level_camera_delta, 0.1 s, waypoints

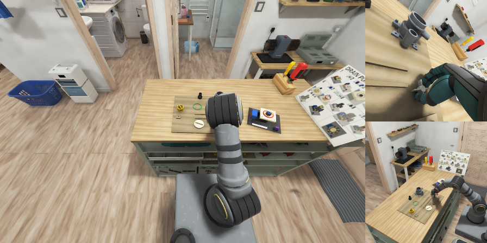R 290 656 517, 0 100 0, 65 0 76, 23, tips 13 21 105, 20 57 105, 6 57 105. Base. Head 0 53. Camera 678, 0 80 60, 100 0 0

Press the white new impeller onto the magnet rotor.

R500500500500500500499t500500500i500500500m500500500 B499499500 E501500
